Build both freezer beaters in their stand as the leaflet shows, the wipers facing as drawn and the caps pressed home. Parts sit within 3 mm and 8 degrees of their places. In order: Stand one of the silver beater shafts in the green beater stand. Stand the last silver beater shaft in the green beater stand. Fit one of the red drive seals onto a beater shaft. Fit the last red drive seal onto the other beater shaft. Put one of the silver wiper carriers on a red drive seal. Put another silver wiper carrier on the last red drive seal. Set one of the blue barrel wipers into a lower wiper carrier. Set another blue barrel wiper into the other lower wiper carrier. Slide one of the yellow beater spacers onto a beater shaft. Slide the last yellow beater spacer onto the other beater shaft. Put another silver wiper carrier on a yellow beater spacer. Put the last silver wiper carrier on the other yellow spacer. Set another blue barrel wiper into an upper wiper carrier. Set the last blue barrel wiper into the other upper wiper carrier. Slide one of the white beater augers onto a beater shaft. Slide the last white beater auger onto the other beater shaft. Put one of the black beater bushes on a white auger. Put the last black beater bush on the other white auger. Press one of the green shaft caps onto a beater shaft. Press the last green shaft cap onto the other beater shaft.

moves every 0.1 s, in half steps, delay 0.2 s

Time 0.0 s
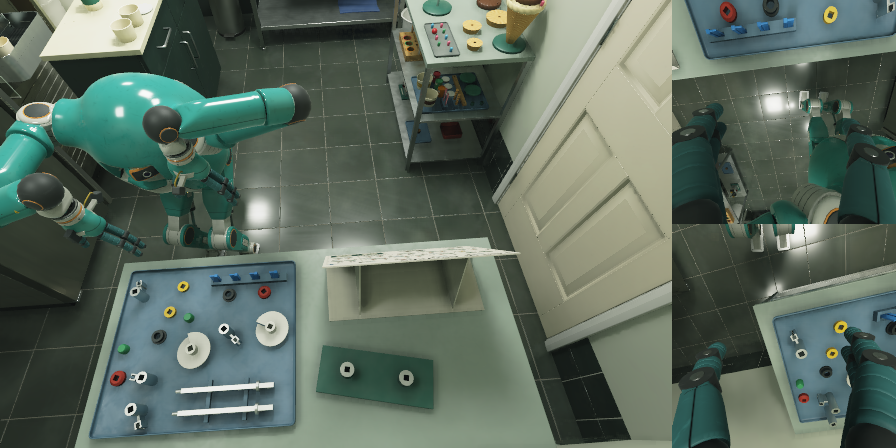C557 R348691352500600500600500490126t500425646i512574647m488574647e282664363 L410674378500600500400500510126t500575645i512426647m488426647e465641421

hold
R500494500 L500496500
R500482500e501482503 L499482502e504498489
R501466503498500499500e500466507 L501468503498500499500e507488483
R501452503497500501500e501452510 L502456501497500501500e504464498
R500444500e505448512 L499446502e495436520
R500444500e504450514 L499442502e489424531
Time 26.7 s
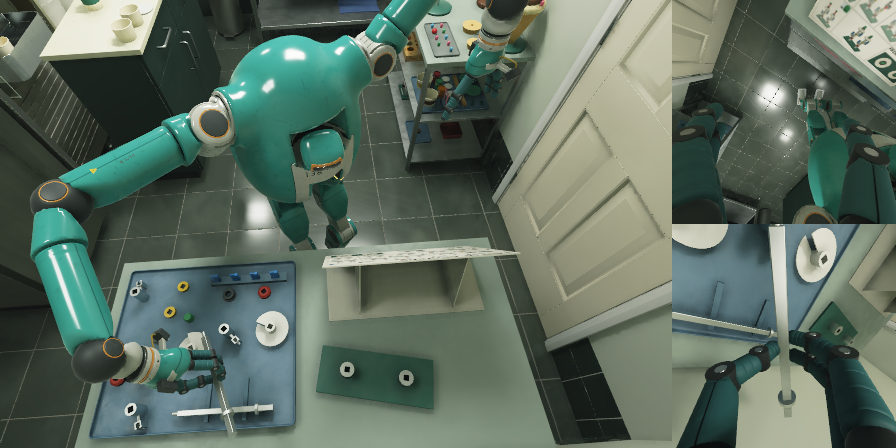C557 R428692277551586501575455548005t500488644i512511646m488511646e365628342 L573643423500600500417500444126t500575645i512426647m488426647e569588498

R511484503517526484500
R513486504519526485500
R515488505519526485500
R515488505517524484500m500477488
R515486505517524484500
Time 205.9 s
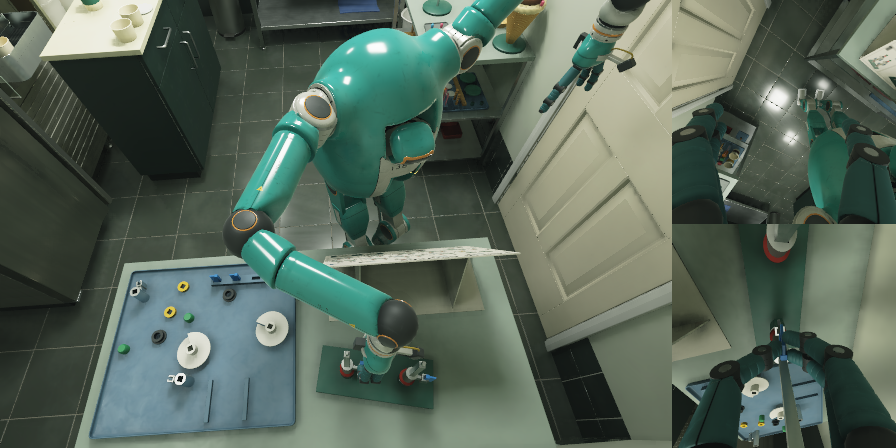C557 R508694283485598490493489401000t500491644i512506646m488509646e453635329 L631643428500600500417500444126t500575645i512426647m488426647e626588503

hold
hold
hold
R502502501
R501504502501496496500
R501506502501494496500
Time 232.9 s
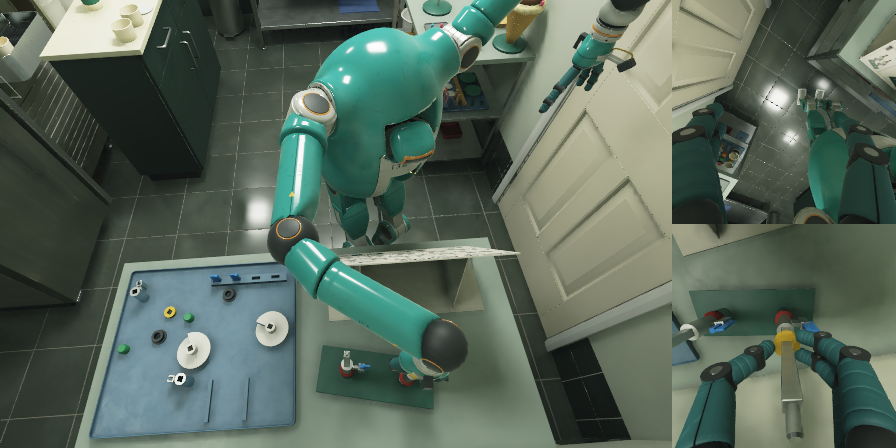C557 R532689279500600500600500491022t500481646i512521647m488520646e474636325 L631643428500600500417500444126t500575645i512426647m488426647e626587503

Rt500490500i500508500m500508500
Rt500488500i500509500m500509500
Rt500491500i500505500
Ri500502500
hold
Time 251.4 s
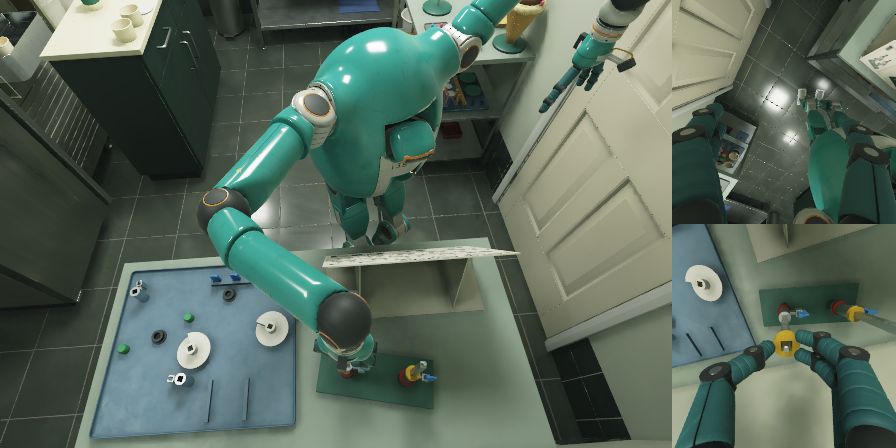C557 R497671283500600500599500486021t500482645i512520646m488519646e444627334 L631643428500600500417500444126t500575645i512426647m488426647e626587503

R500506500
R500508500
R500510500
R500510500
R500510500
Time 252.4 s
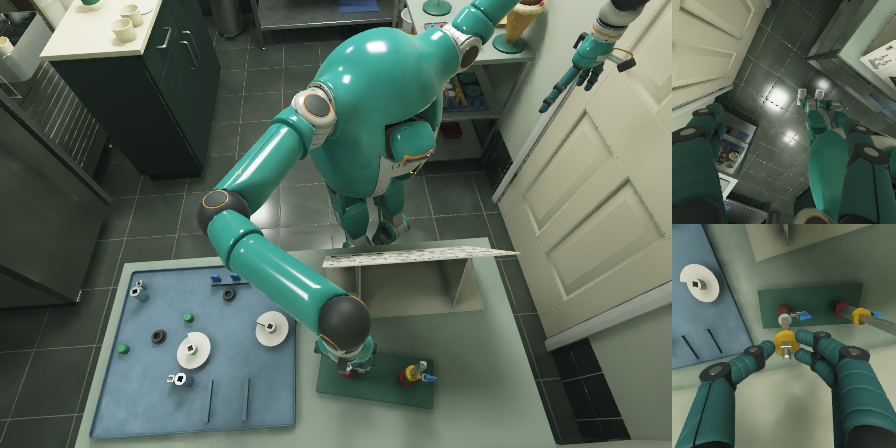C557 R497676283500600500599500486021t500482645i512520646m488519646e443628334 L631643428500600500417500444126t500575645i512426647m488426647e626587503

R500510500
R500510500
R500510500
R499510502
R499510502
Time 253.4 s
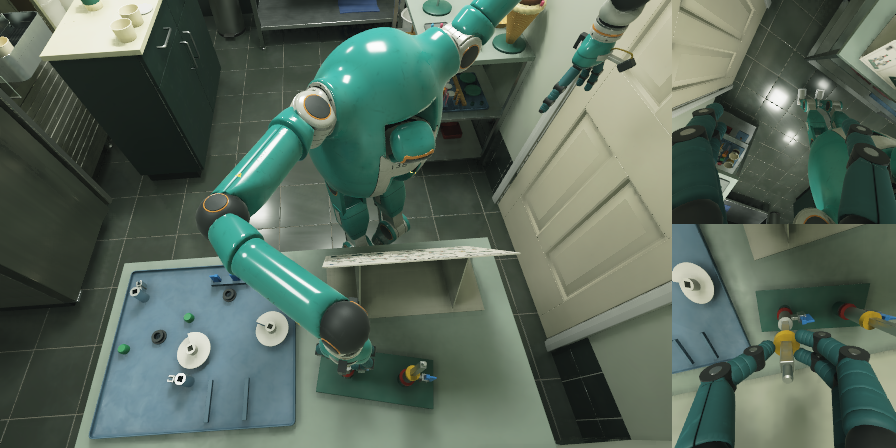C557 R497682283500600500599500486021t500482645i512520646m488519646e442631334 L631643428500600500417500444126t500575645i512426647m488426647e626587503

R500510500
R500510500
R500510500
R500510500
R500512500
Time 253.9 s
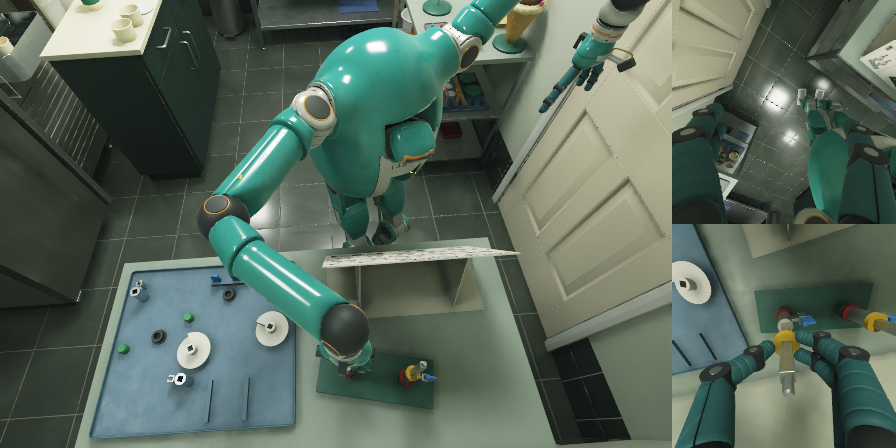C557 R497685283500600500599500486021t500482645i512520646m488519646e442632334 L631643428500600500417500444126t500575645i512426647m488426647e626587503

R500512500
R500510500
R500510500e500496500
R500510500
R500510500
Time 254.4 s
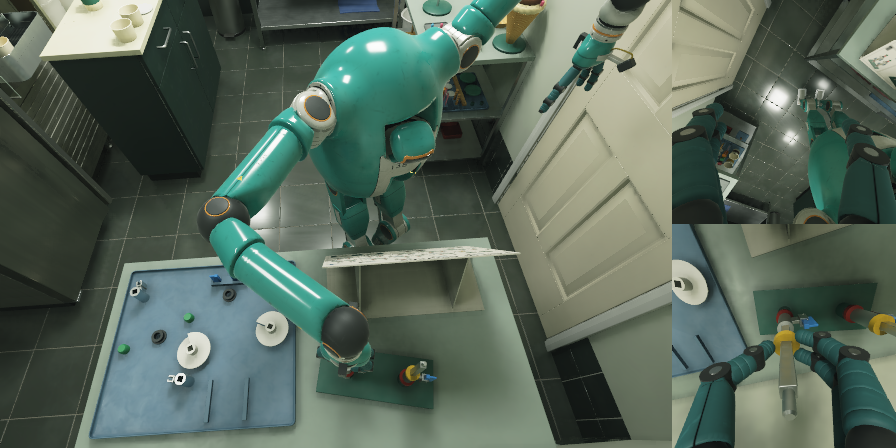C557 R497688284500600500599500486021t500482645i512520646m488519646e442632334 L631643428500600500417500444126t500575645i512426647m488426647e626587503

R500508500
hold
hold
Rt500509497i500491497m500492497
Rt500503499i500497499m500497499
Rt500499500i500501500m500501500
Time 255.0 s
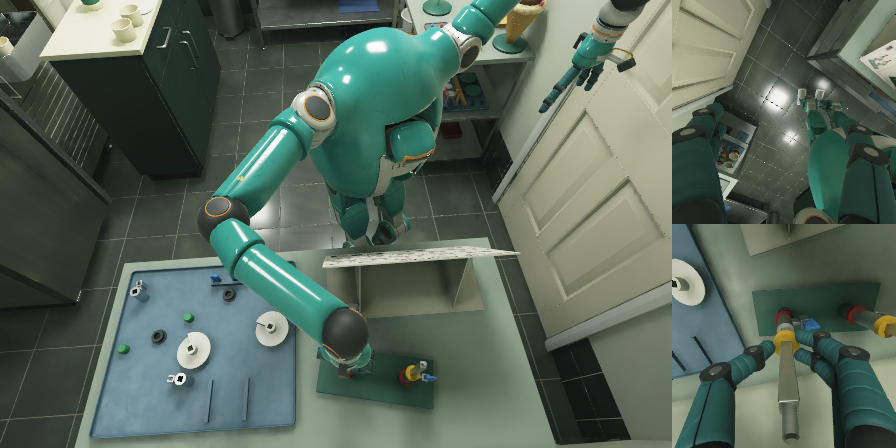C557 R497690284500600500599500486021t500482645i512520646m488519646e442632334 L631643428500600500417500444126t500575645i512426647m488426647e626587503

Rt500498500i500502500m500502500
Rt500497500i500503500m500504500
Rt500496500i500504500m500504500
Rt500490500i500509500m500509500
Ri500507500
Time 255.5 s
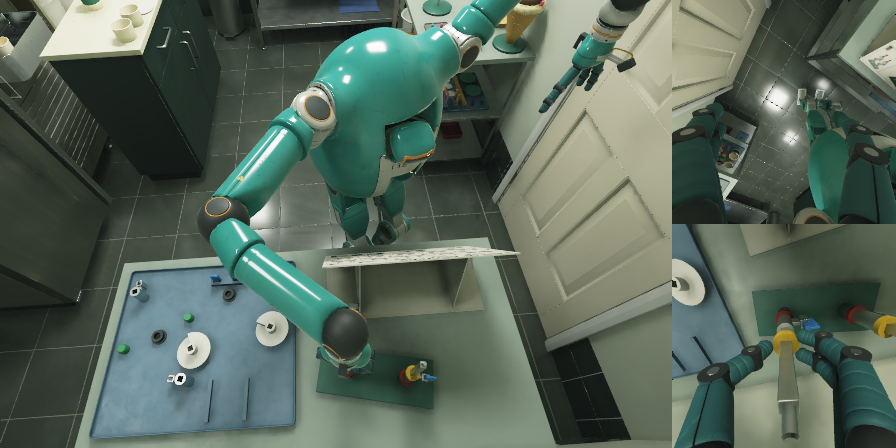C557 R497690283500600500599500486027t500478645i512523647m488522646e442632334 L631643428500600500417500444126t500575645i512426647m488426647e626587503

Rt500494500
hold
hold
hold
hold
hold
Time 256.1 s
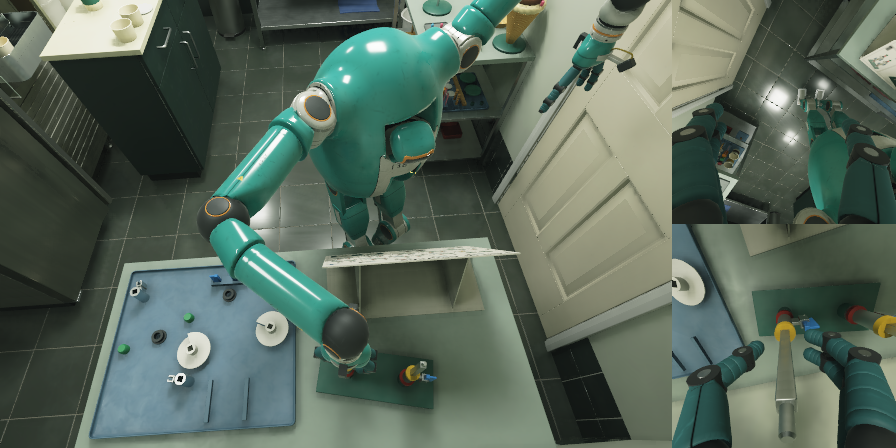C557 R497690283500600500599500486044t500469646i512530647m488530646e442632334 L631643428500600500417500444126t500575645i512426647m488426647e626587503

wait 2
R500488500
R498470499
R498450501
R499434502
R499422502500502500500
R496418501500506500500
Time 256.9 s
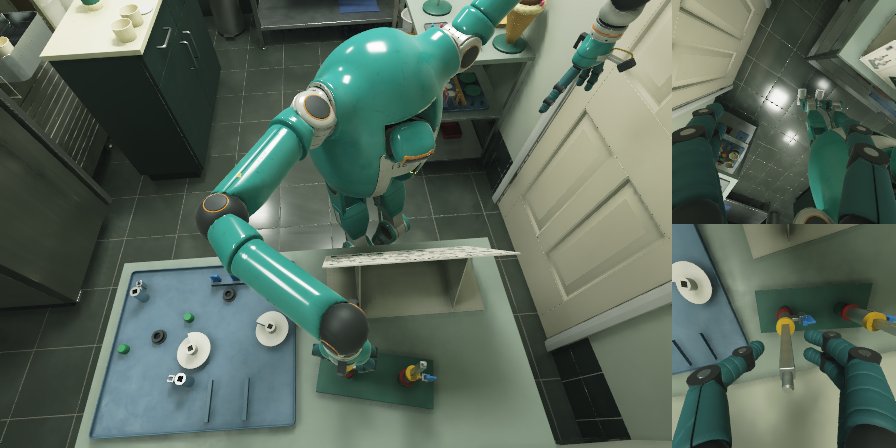C557 R497679284500600500599500486044t500469646i512530647m488530646e442629334 L631643428500600500417500444126t500575645i512426647m488426647e626587503

R484424499500514500500
R471438497502520501500i500499500
R454470499502526501500
R442500497500530500500t500501500
R436514497500532500500m500499500
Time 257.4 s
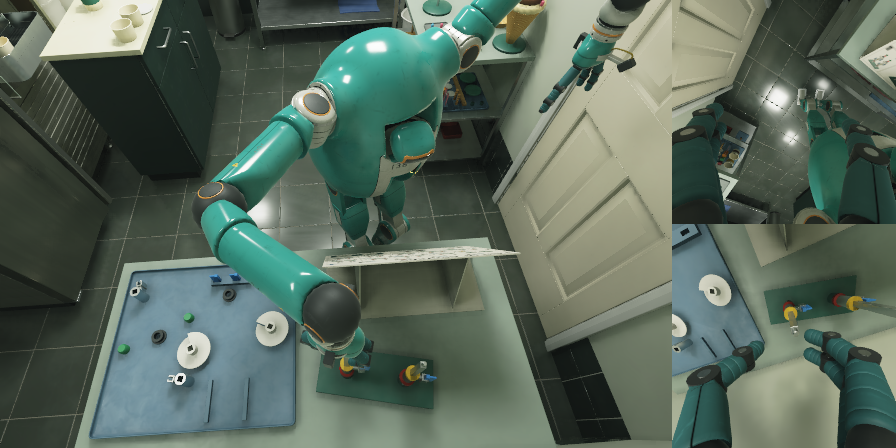C557 R491662284500600500596500472043t500469646i512530647m488530646e441623336 L631643428500600500417500444126t500575645i512426647m488426647e626587503

R434516496500532500500m500499500
R434518496500532500500i500499500
R436516497500532500500t500501500
R436514497499532502500
R435514499499532502500
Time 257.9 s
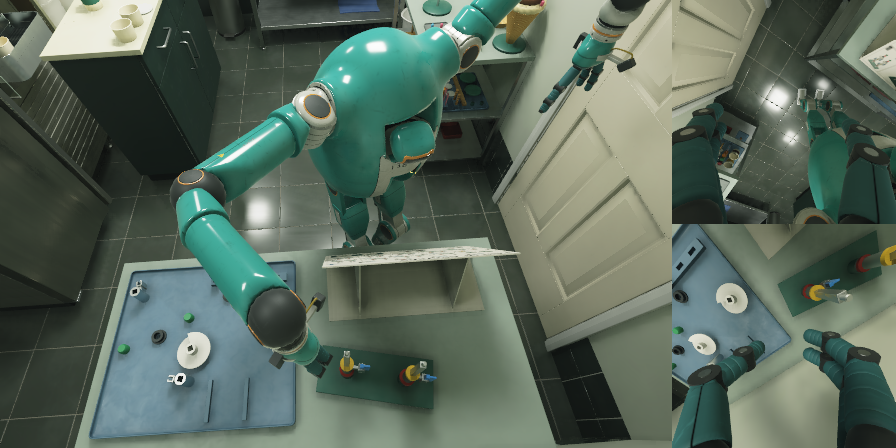C557 R473666283500600500583500444042t500470646i512529647m488529646e430622342 L631643428500600500417500444126t500575645i512426647m488426647e626587503

R435514499500532500500i500499500m500499500
R434516498500532500500
R432522498500532500500
R430530497500532500500
R426534496500532500500
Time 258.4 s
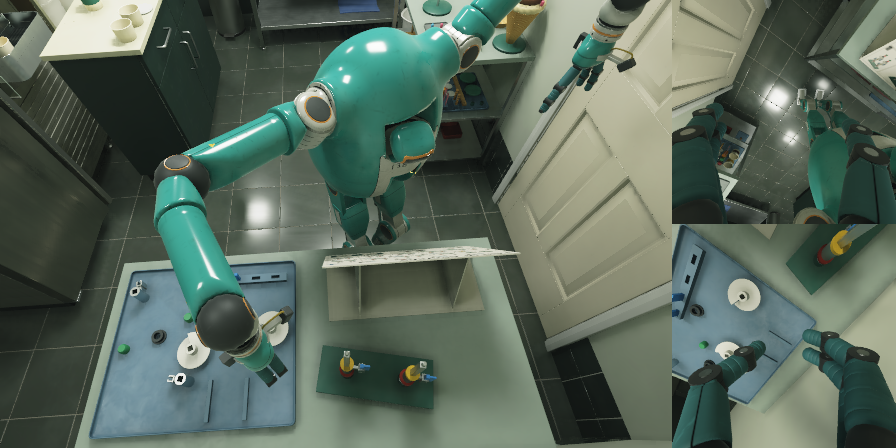C557 R454671282500600500562500421040t500471646i512528647m488528646e423620349 L631643428500600500417500444126t500575645i512426647m488426647e626587503

R426536496500532500500
R426538494500532500500
R426538494500532500500
R425536494500532500500
R426536494499530502500
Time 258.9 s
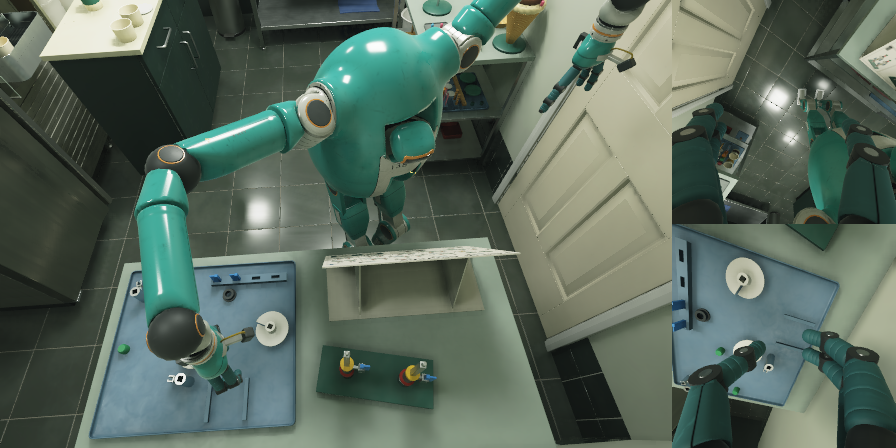C557 R434681281500600500535500406040t500471646i512528647m488528646e419620354 L631643428500600500417500444126t500575645i512426647m488426647e626587503

R428536495499532502500
R428536497500532500500
R428536497498532499500
R428538495499532502500
R435548495500530500500
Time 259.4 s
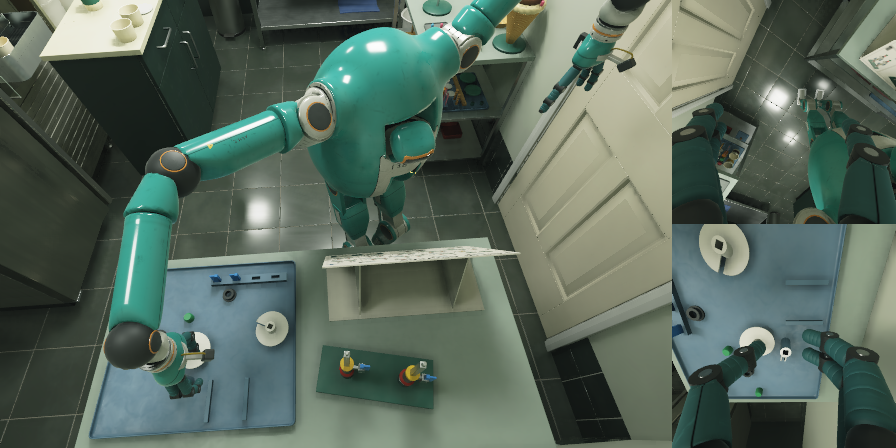C557 R414691279500600500505500400040t500471646i512528647m488528646e418623353 L631643428500600500417500444126t500575645i512426647m488426647e626587503

R445558496500526500500e510528482
R456560499499522502500 Le500500500
R469556499499518502500
R480544498
R496544501500504500500
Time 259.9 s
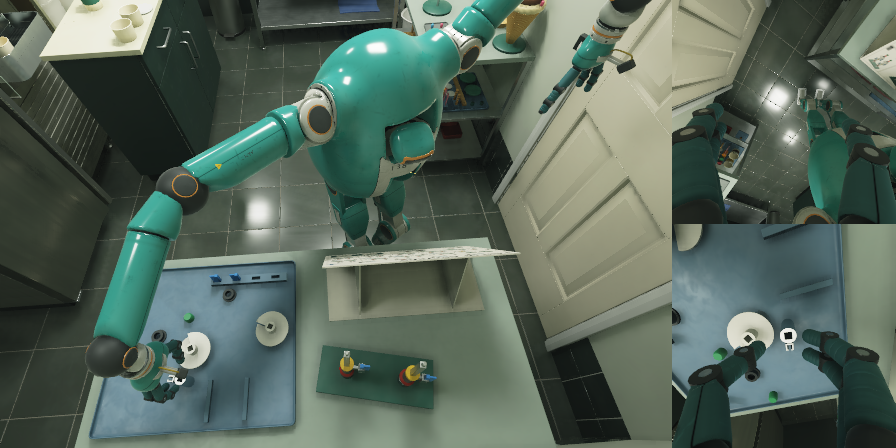C557 R400705278500600500481500402040t500471646i512528647m488528646e420631349 L631642428500600499417500444126t500575645i512426647m488426647e626587503

R501522498
hold
hold
hold
R500500500
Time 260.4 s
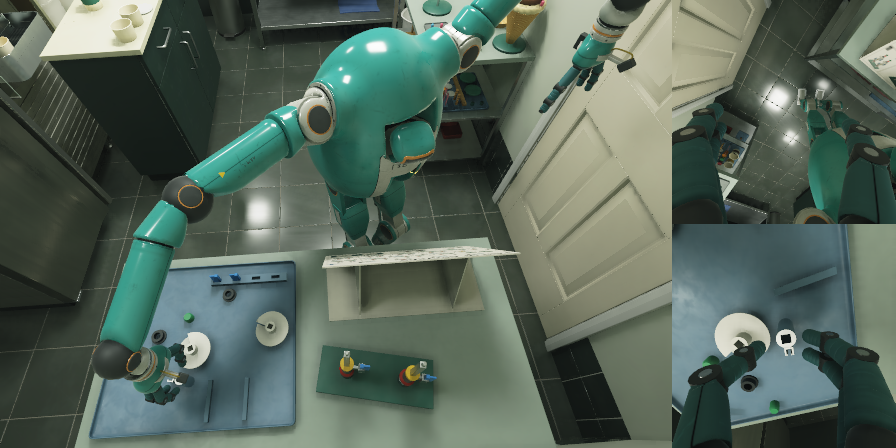C557 R399711278500600500480500402040t500471646i512528647m488528646e421635348 L631643428500600500417500444126t500575645i512426647m488426647e626587503

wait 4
R500506500
R501512498
R499516498
R499518498
R501520498
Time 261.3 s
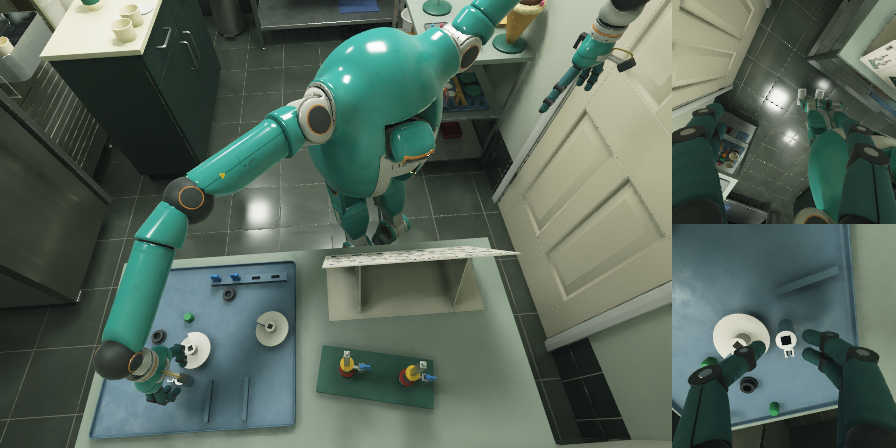C557 R399713278500600500480500402040t500471646i512528647m488528646e422636347 L631643428500600500417500444126t500575645i512426647m488426647e626587503

R501522498
R500518500
R500514500
R500508500
hold
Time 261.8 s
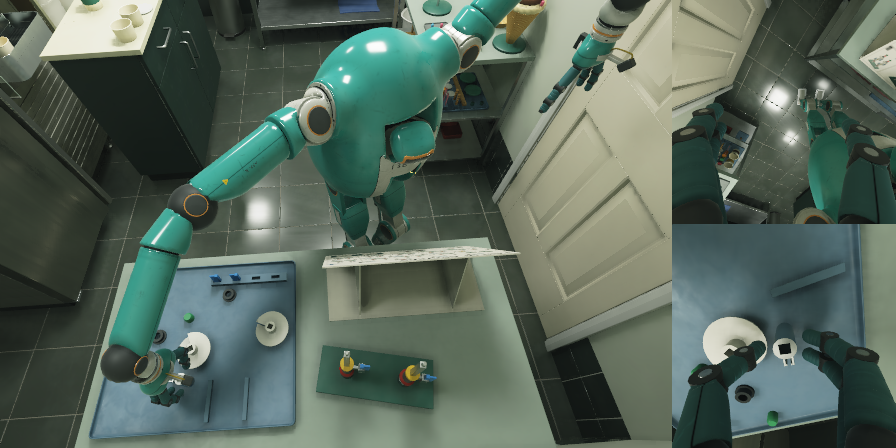C557 R399718278500600500480500402040t500471646i512528647m488528646e422639346 L631643428500600500417500444126t500575645i512426647m488426647e626587503

hold
Rt500504500i500496500m500496500
Rt500505500i500495500m500495500
Rt500505500i500495500
Rt500505500i500495500m500495500
Rt500505500i500495500m500496500
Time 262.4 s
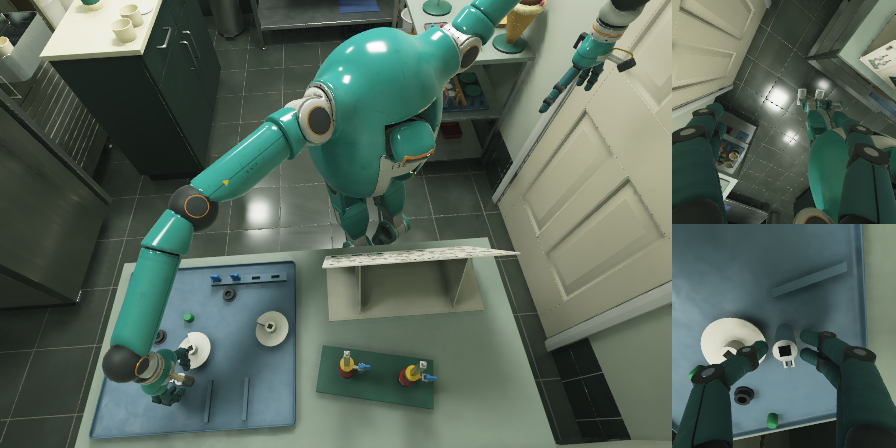C557 R399719278500600500480500402032t500475646i512524647m488524646e422640346 L631643428500600500417500444126t500575645i512426647m488426647e626587503

Rt500505500i500495500m500496500
Rt500505500i500495500m500496500
Rt500505500i500495500m500496500
Rt500499500i500495500m500496500
Ri500500499m500495500
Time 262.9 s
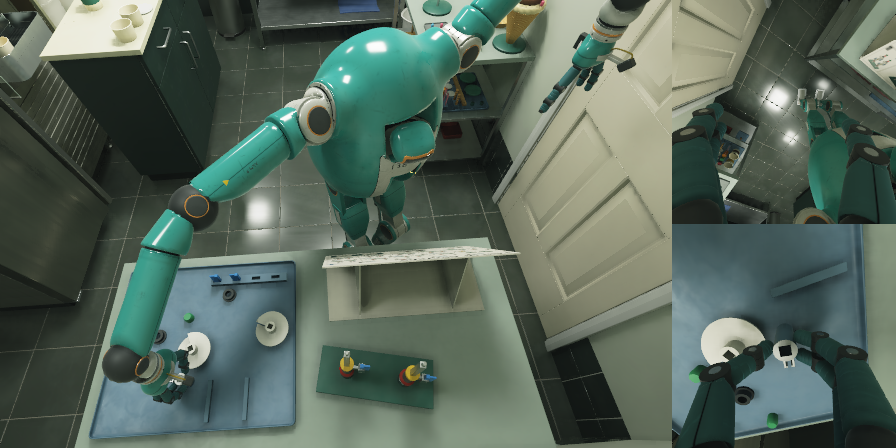C557 R399719278500600500480500402020t500481646i512518647m488519646e422640346 L631643428500600500417500444126t500575645i512426647m488426647e626587503

Rt500503499i500498499m500499500
R500500500t500513496i500493497m500495498
Rt500521492i500486496m500490496
Rt500518492i500487495m500489495
Rt500517493i500486495m500488495
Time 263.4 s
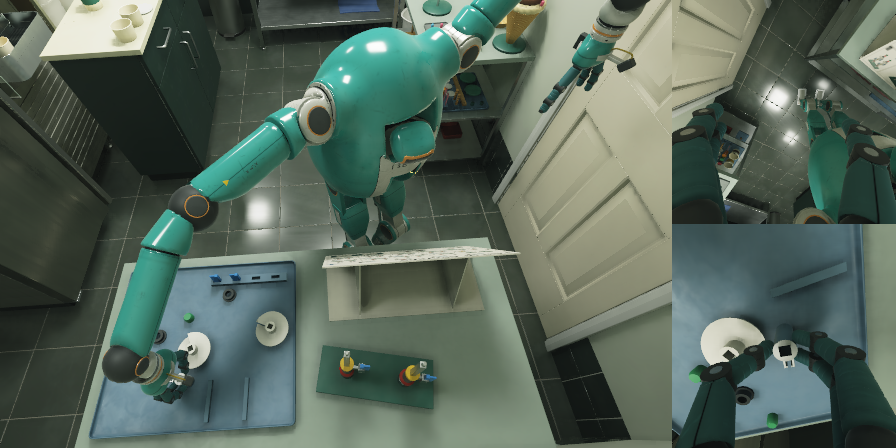C557 R399719278500600500480500402017t500483645i512517647m488517647e422640346 L631643428500600500417500444126t500575645i512426647m488426647e626587503

R500498500t500516493
R500484500
R500468500
R500448500
R504434501t500517493i500485494m500487495
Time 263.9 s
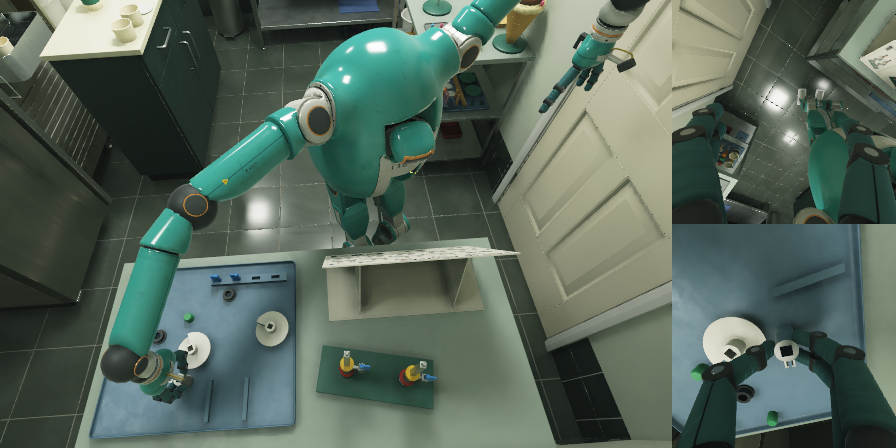C557 R399715278500600500480500402016t500484645i512517647m488517646e422638347 L631643428500600500417500444126t500575645i512426647m488426647e626587503

R518426501t500519491i500483493m500485494
R537428503t500521490i500481492m500483493
R552432499t500522489
R558438495m500483493
R560440495500502500500
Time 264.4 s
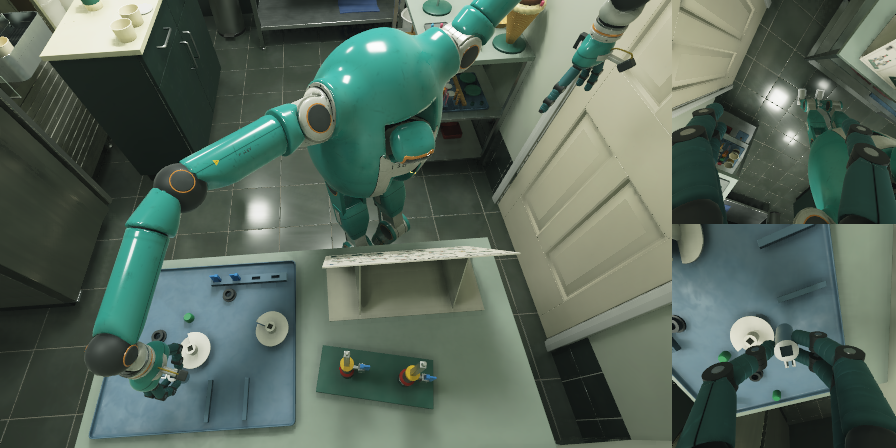C557 R406697278500600500480500402015t500484645i512516646m488517646e419626351 L631643428500600500417500444126t500575645i512426647m488426647e626587503

R561440498
R561438498
R562438496
R564438495502502499500
R566438495
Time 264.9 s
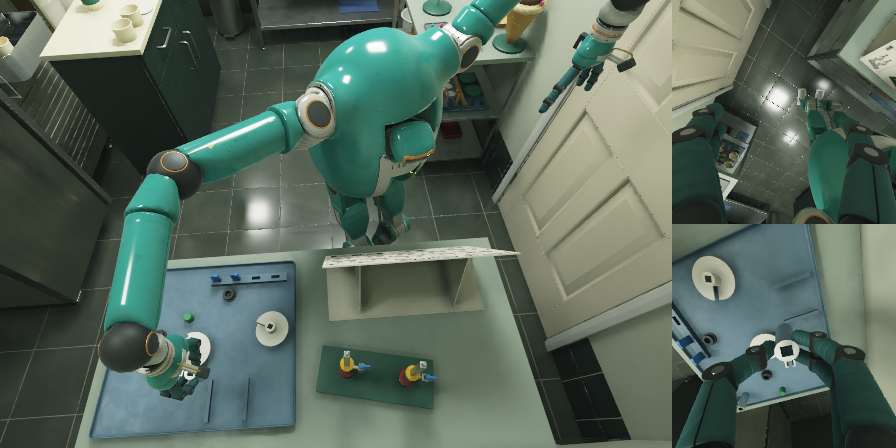C557 R423680277500600500479499402015t500484645i512516646m488517646e420621352 L631643428500600500417500444126t500575645i512426647m488426647e626587503

R564438497500502500500
R562438496e519488485
R566446497
R571454499
R578466499
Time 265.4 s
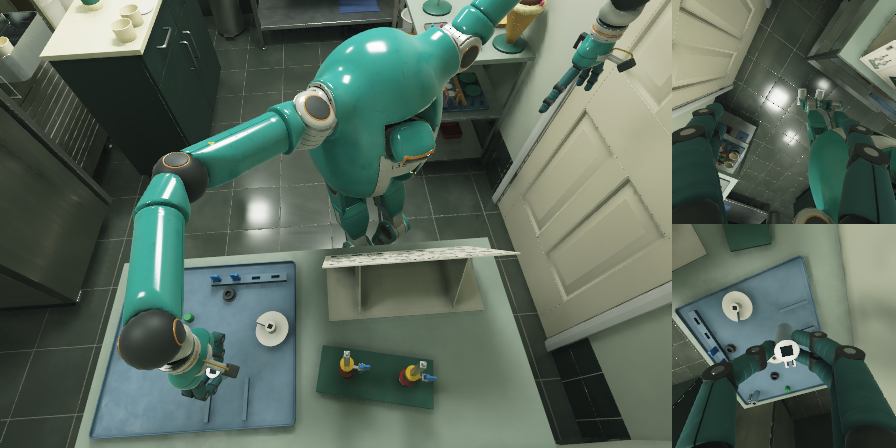C557 R441664276500600500477500403015t500484645i512516646m488517646e425619348 L631643428500600500417500444126t500575645i512426647m488426647e625586503

R583468496
R585472497
R584474499
R582472498
R582472498
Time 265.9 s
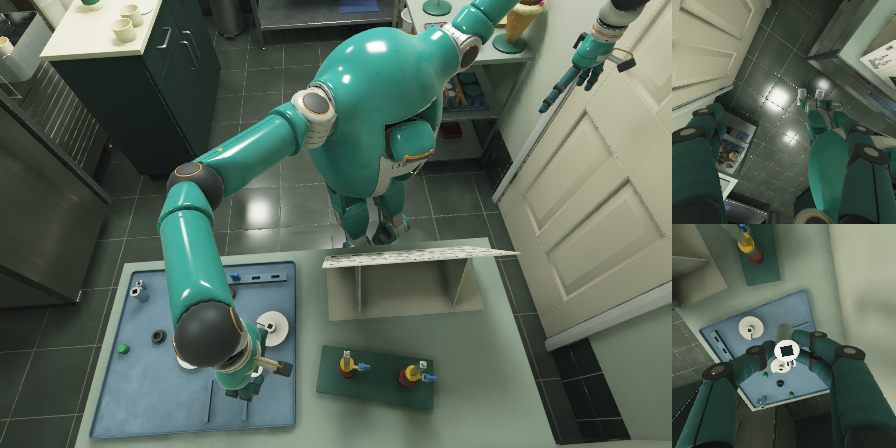C557 R463655275500600500477500403015t500484645i512516646m488517646e434619341 L631643428500600500417500444126t500575645i512426647m488426647e626586503

R582474498
R585474497
R585478495
R585484497e558488480
R585496497e557482486
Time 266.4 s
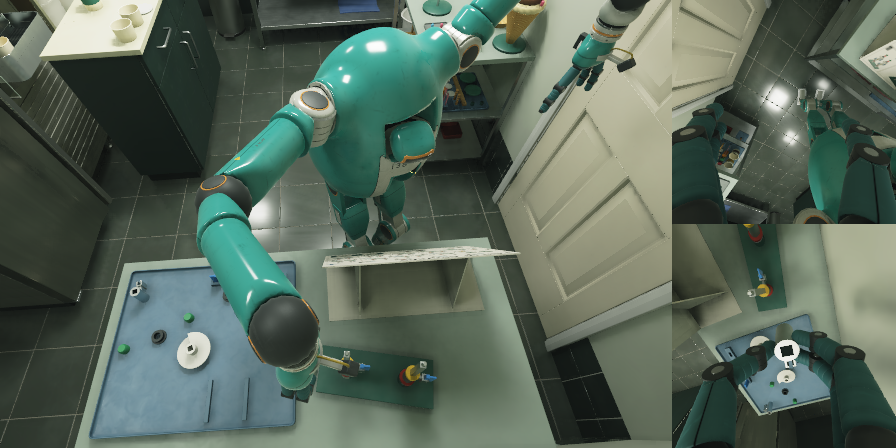C557 R486649274500600500477500403015t500484645i512516646m488517646e450619333 L631643428500600500417500444126t500575645i512426647m488426647e626586503

R587504497t500521490m500482492
R588504500
R588512500
R589510498
R587510497
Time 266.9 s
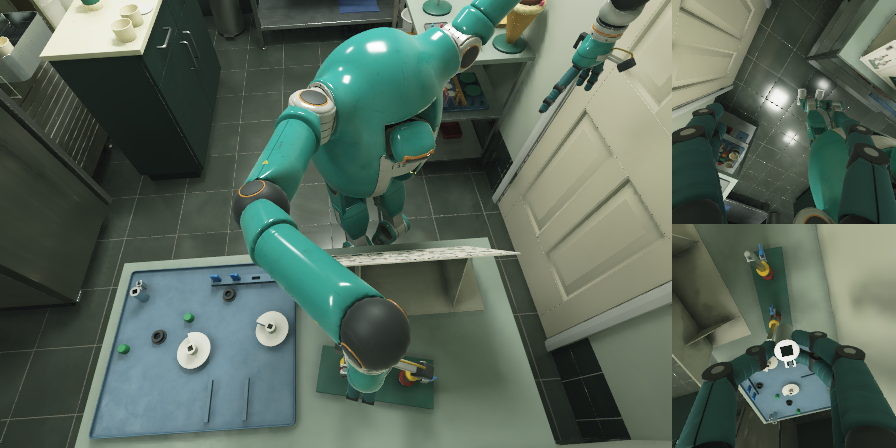C557 R510650274500600500477500403015t500484645i512516646m488516646e467617329 L631643428500600500417500444126t500575645i512426647m488426647e626587503

R577514501
R566518504
R549518503
R535516502
R516510501
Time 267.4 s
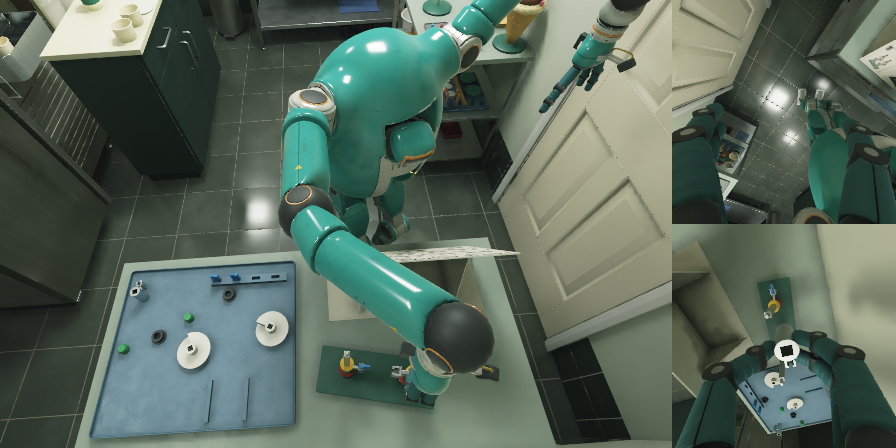C557 R530654274500600500477500403015t500484645i512516646m488516646e484619328 L631643428500600500417500444126t500575645i512426647m488426647e626587503

hold
R500498500
hold
hold
hold
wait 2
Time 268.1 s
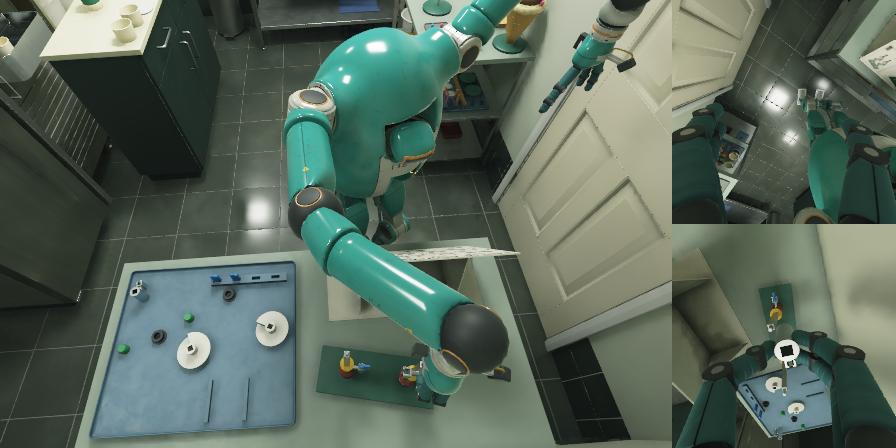C557 R532655274500600500477500403015t500484645i512516646m488516646e485619328 L631643428500600500417500444126t500575645i512426647m488426647e626587503

hold
R501498502498502501500e494492500
R502498507497504503500
R503498511495506503500
R502498513495504503500
R500500513
R503500511
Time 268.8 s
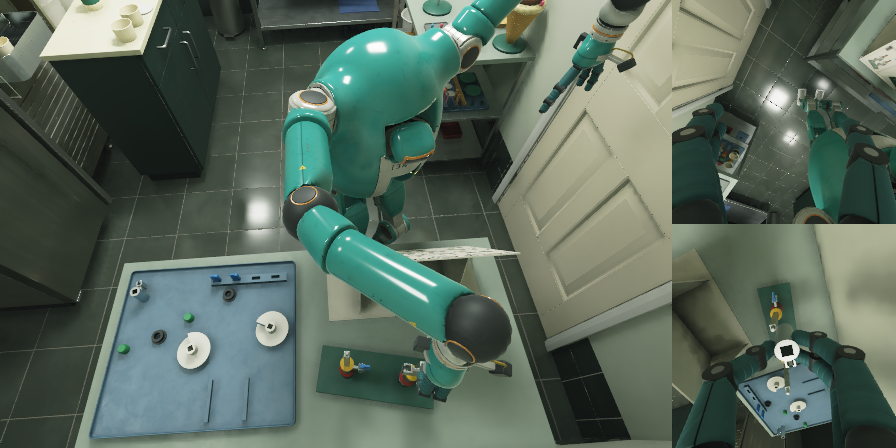C557 R532655276498600497474496403015t500484645i512516646m488516646e482618328 L631643428500600500417500444126t500575645i512426647m488426647e626587503

R503500509
R503502509
R503502511
R501502511
R501504509
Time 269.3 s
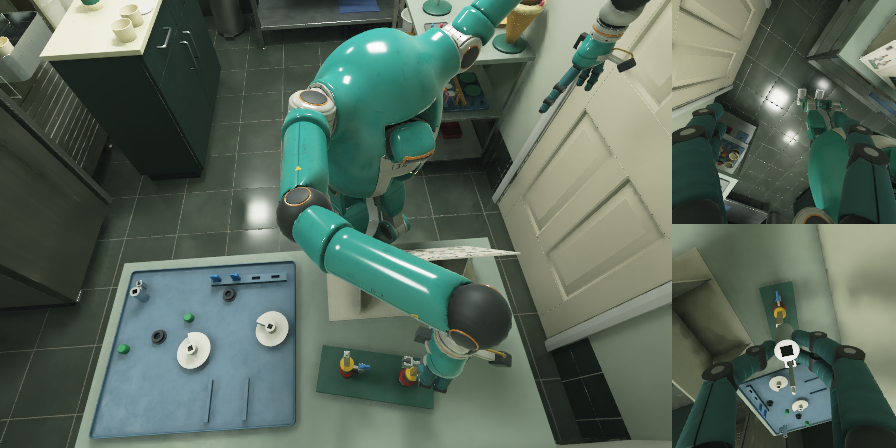C557 R533656279498600497474496403015t500484645i512516646m488516646e480619328 L631643428500600500417500444126t500575645i512426647m488426647e626587503

hold
R501500502
R501500502
R502504501
R500506500
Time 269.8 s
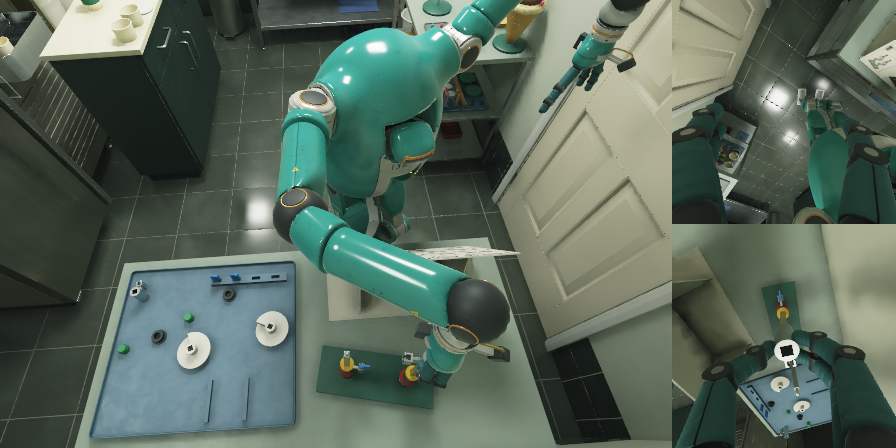C557 R533657280498600497474496403015t500484645i512516646m488516646e479619328 L631643428500600500417500444126t500575645i512426647m488426647e626587503

R500506500
R500506500t500520491i500480492
R500508500
R500508500
R500508500
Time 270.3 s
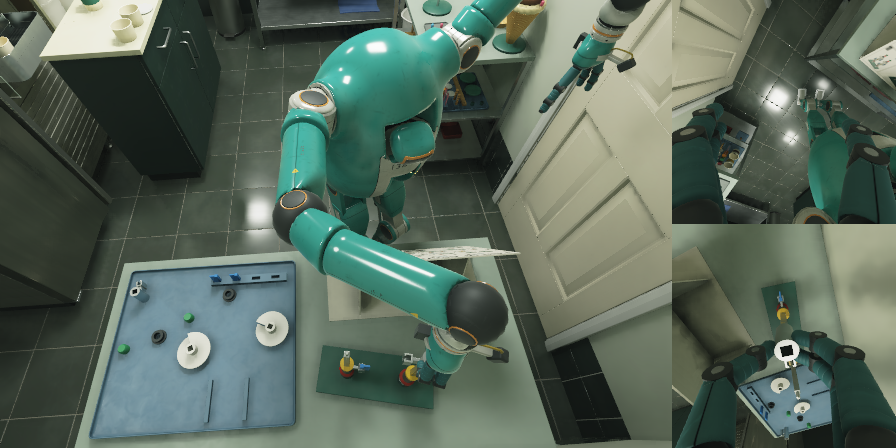C557 R534659280498600497474496403015t500484645i512516646m488516646e479620327 L631643428500600500417500444126t500575645i512426647m488426647e626587503

hold
hold
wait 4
R498500499
R498502499
R500502500
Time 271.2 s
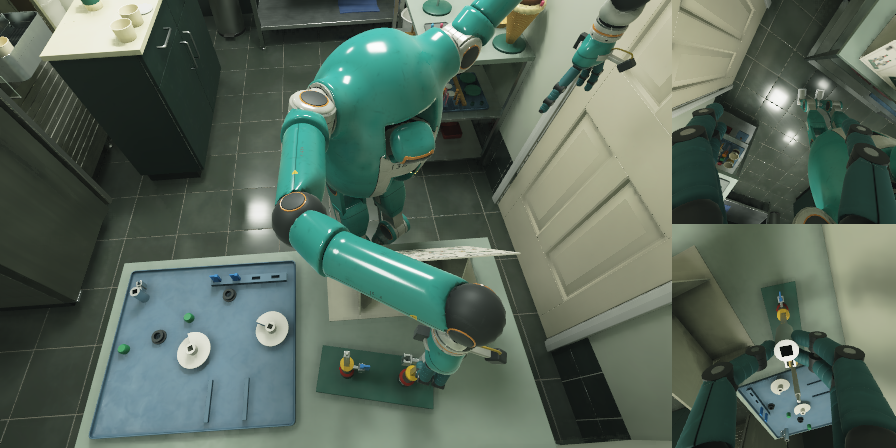C557 R533660280498600497474496403015t500484645i512516646m488516646e478621327 L631643428500600500417500444126t500575645i512426647m488426647e626587503

R500502500
R500502500
R500504500
hold
R499502502
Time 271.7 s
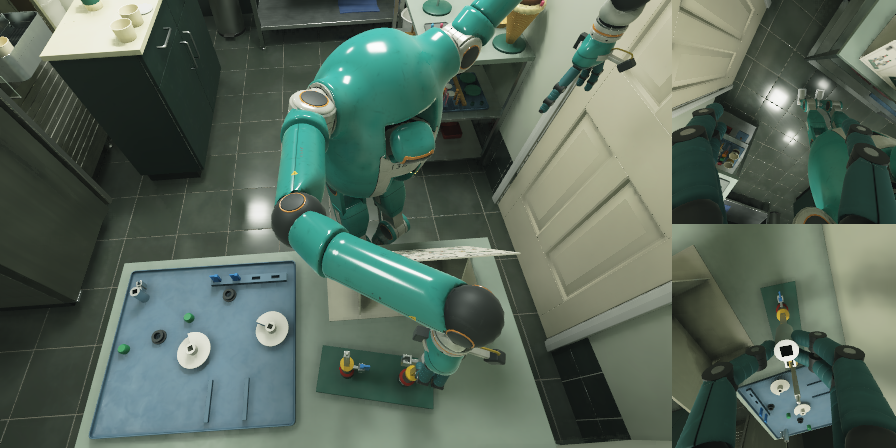C557 R533661280498600497474496403015t500484645i512516646m488516646e478622327 L631643428500600500417500444126t500575645i512426647m488426647e626587503

R499504502
hold
R500502500
R500504500
R500508500
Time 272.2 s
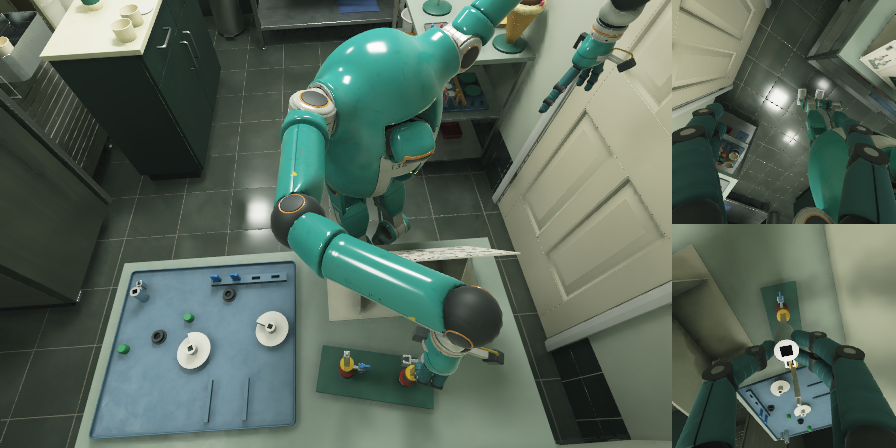C557 R533662280498600497474496403015t500484645i512516646m488516646e478622327 L631643428500600500417500444126t500575645i512426647m488426647e626587503

R500508500
R499508502
R499508502
R500510500
R499510498
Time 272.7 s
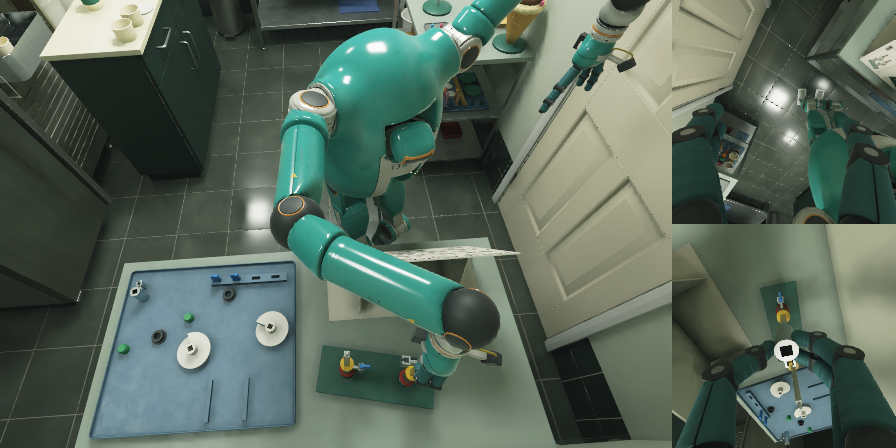C557 R533665280498600497474496403015t500484645i512516646m488516646e477623327 L631643428500600500417500444126t500575645i512426647m488426647e626587503

R498510499
R500510500
R500510500
R501510502
R501508502
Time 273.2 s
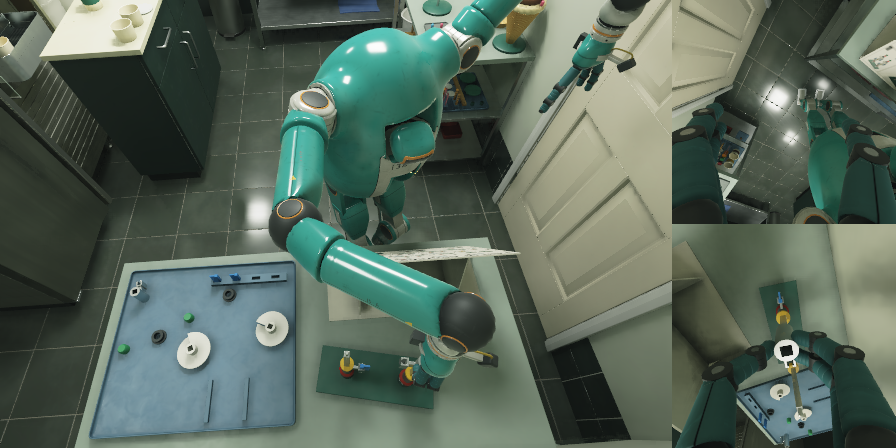C557 R533668280498600497474496403015t500484645i512516646m488516646e476625326 L631643428500600500417500444126t500575645i512426647m488426647e626587503

R500510500
R500510500
R500510500
R500508500
R499510502
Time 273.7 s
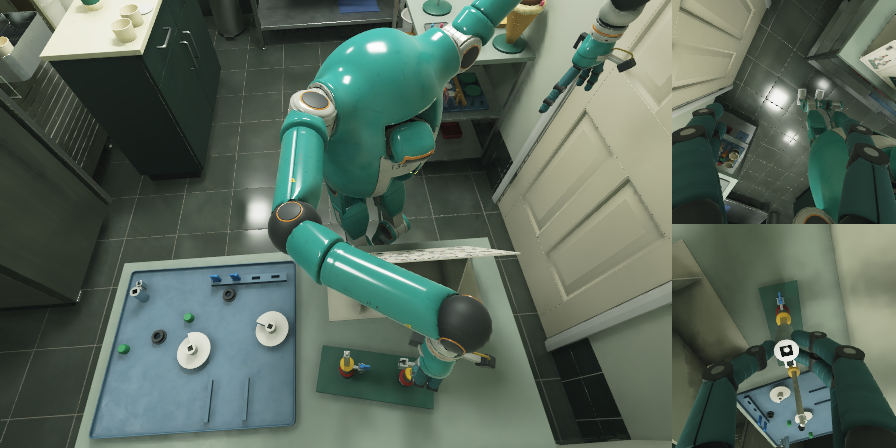C557 R533671280498600497474496403015t500484645i512516646m488516646e476627326 L631643428500600500417500444126t500575645i512426647m488426647e626587503

R499510502
R500508500
R500508500
R500510500
R500510500
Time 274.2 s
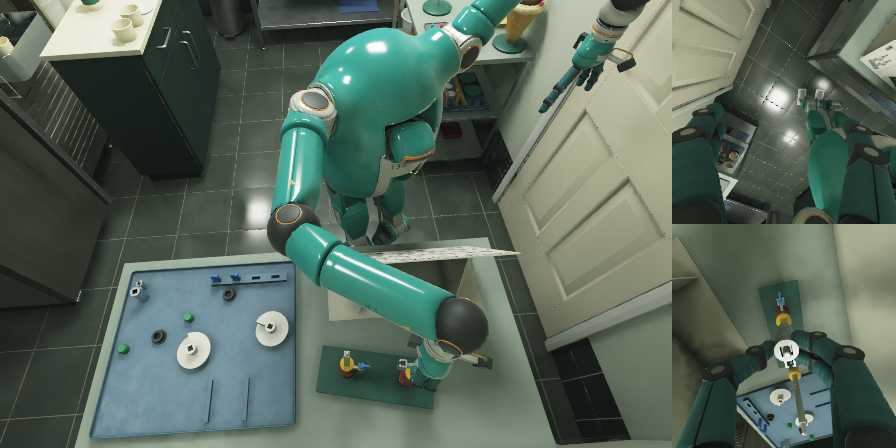C557 R533674280498600497474496404015t500484645i512516646m488516646e475628326 L631643428500600500417500444126t500575645i512426647m488426647e626587503

R502510501
R502508501
R500508500
R500508500
R500510500
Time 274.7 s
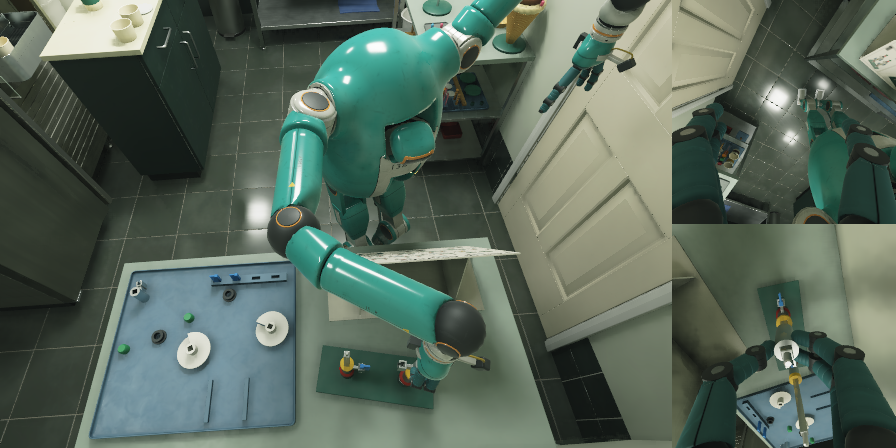C557 R533677280498600497474496403015t500484645i512516646m488516646e475629326 L631643428500600500417500444126t500575645i512426647m488426647e626587503

R500510500
R500510500e498498501
R500510500
R499508502
R499510502
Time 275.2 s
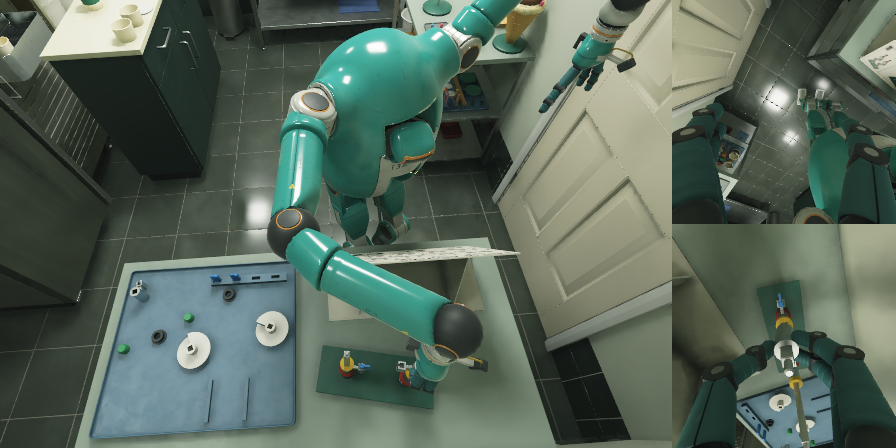C557 R533680280498600497474496403015t500484645i512516646m488516646e475630326 L631643428500600500417500444126t500575645i512426647m488426647e626587503

R500510500
R500510500
R500510500
R500508500
R500510500
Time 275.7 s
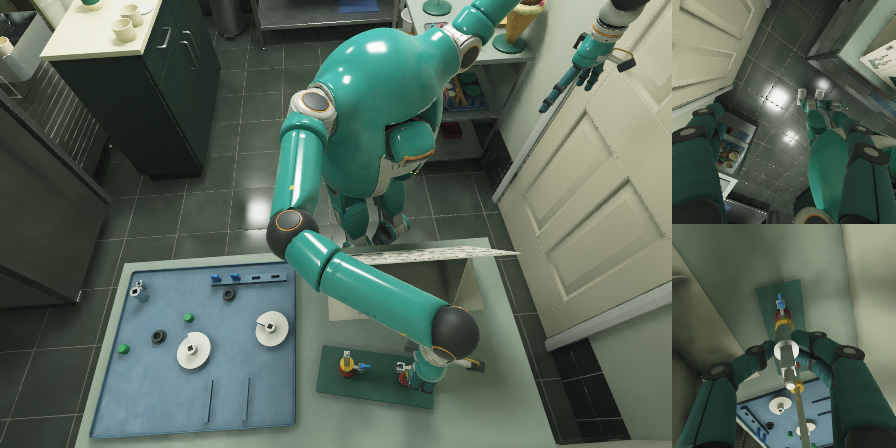C557 R533683280498600497474496403015t500484645i512516646m488516646e474631326 L631643428500600500417500444126t500575645i512426647m488426647e626587503

R499510502
R499508502
R500508500
R500510500
R500510500
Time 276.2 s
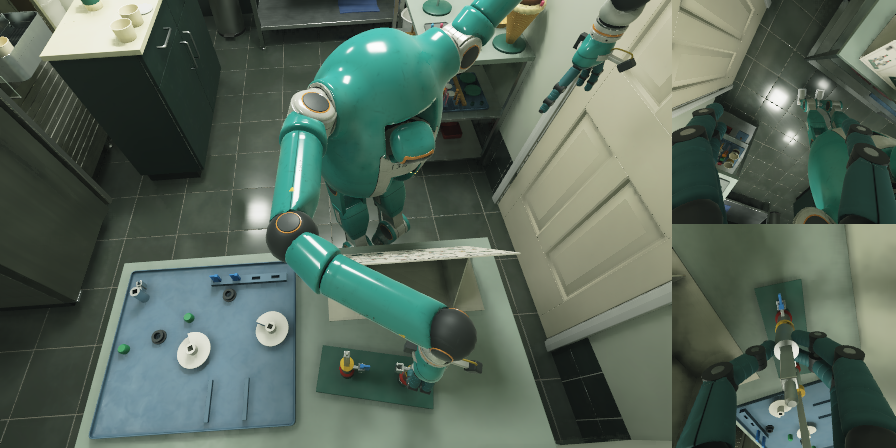C557 R533686280498600497474496403015t500484645i512516646m488516646e474633326 L631643428500600500417500444126t500575645i512426647m488426647e626587503

R500498500
hold
hold
hold
hold
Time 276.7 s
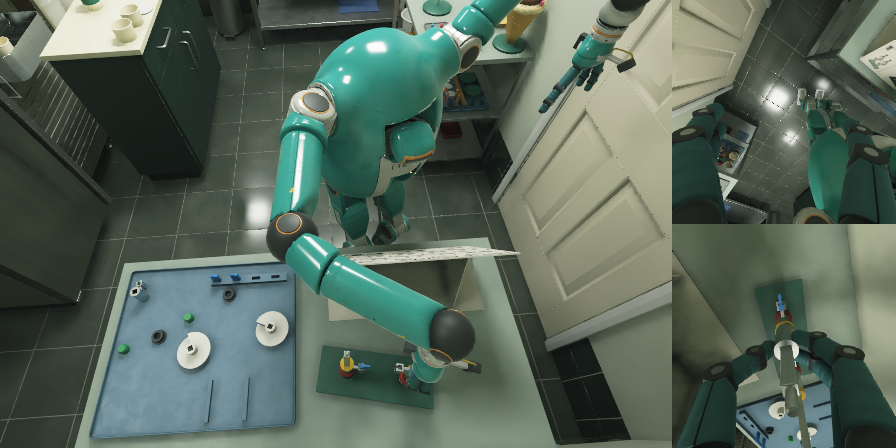C557 R533687280498600497474496403015t500484645i512516646m488516646e474633326 L631643428500600500417500444126t500575645i512426647m488426647e626587503

hold
Rt500519492i500481492
R500500500t500509497i500491497m500492497
Rt500499500i500500501m500501500
Rt500499500i500502500m500502500
Rt500498500i500503500m500503500
Rt500497500i500504500m500503500
Rt500491499i500509499m500509500
Rt500490500i500510500m500510501
Rt500493500i500507500m500507501
